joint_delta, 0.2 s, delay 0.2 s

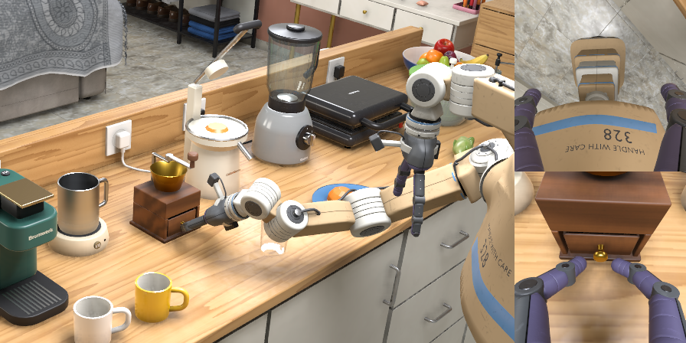R joints 57 11 -42 57 49 -76 112, 652 -396 46, 56 -56 -61, -71 -71 0, 26, tips 0 -23 146, 0 20 146. L joints 167 -16 -125 76 -22 83 -56, 282 -30 309, 0 0 -100, 0 -100 0, 126, tips 0 75 146, 0 -74 147. Torso joints 486. Camera 702 1307 1009, -10 -90 -43, -99 6 10

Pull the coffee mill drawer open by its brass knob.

R498487544447450562521504t500499501i500504501 L500500500501500500500500
